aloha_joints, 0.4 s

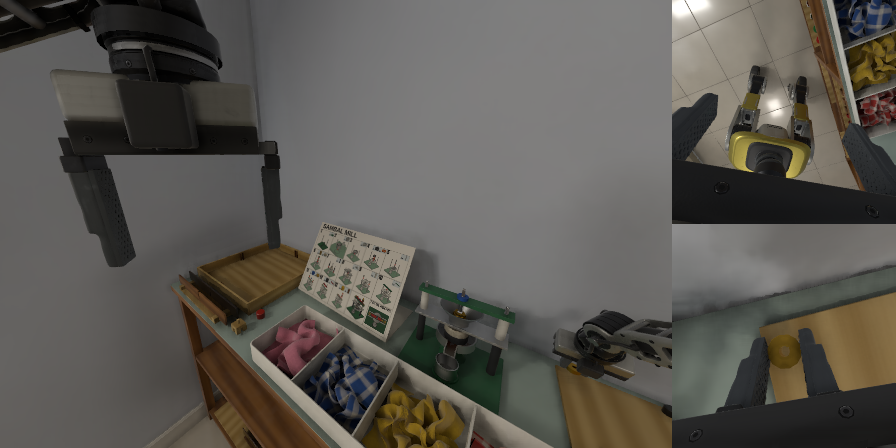R joints 60 88 -92 69 -106 38 53, 360 -718 885, 27 -42 -87, -83 -55 0, 27. L joints 123 15 -73 85 -57 116 -98, 341 31 1315, 0 0 -100, 0 -100 0, 110. Torso joints 470. Base. Camera 129 -28 1389, 91 -28 -30, -29 -96 0
[2.152, 0.265, -1.270, 1.480, -0.993, 2.017, -1.703, 1.00, 1.052, 1.529, -1.613, 1.198, -1.848, 0.659, 0.927, 0.24, 0.470, 0.000, 0.000, 0.000]

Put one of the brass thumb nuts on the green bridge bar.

[2.151, 0.265, -1.270, 1.480, -0.993, 2.017, -1.703, 1.00, 1.165, 1.626, -1.453, 1.405, -1.935, 0.941, 0.949, 0.15, 0.470, 0.000, 0.000, 0.000]
